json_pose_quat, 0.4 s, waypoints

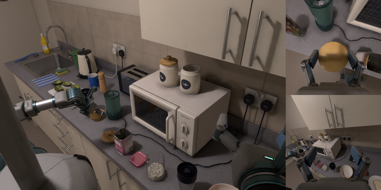R 264 -355 1502, 93 37 -7, 35 -92 -20, 96. L 495 408 1074, 55 6 -83, 11 -99 0, 84. Base. Camera -102 -400 1786, 65 54 -53, 60 -80 -6
{"right": {"position": [0.264, -0.355, 1.502], "rotation": [0.195, -0.729, -0.063, -0.653], "gripper": 0.096}, "left": {"position": [0.495, 0.408, 1.074], "rotation": [0.016, -0.956, -0.053, -0.288], "gripper": 0.084}, "base": [0.000, 0.000, 0.000]}

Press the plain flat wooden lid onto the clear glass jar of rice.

{"right": {"position": [0.264, -0.356, 1.502]}, "left": {"position": [0.459, 0.249, 1.074], "rotation": [-0.023, -0.956, 0.064, -0.286], "gripper": 0.060}}
